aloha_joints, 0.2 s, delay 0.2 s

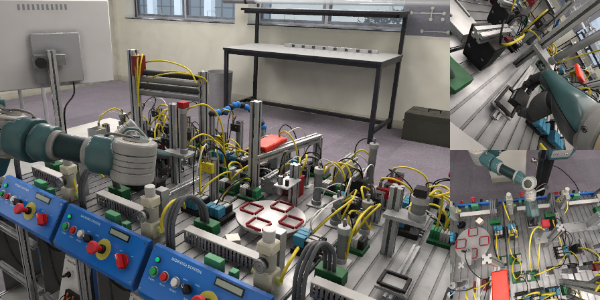R joints 78 75 -90 128 -136 61 -128, 487 -235 903, 9 -13 -99, 98 21 7, 33, tips 15 23 124, 24 72 125, 6 70 125, -10 43 56, -22 42 51. Torso joints 655. Camera -417 -1168 1469, 76 56 -34, 59 -80 1
[1.363, 1.306, -1.563, 2.241, -2.381, 1.060, -2.242, 0.35, 0.015, 0.023, 0.124, 0.024, 0.072, 0.125, 0.006, 0.070, 0.125, -0.010, 0.043, 0.056, -0.022, 0.042, 0.051, 0.655]

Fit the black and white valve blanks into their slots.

[1.346, 1.299, -1.567, 2.247, -2.415, 1.060, -2.204, 0.19, 0.017, 0.042, 0.119, 0.023, 0.060, 0.123, 0.005, 0.063, 0.123, -0.011, 0.043, 0.056, -0.021, 0.041, 0.051, 0.655]
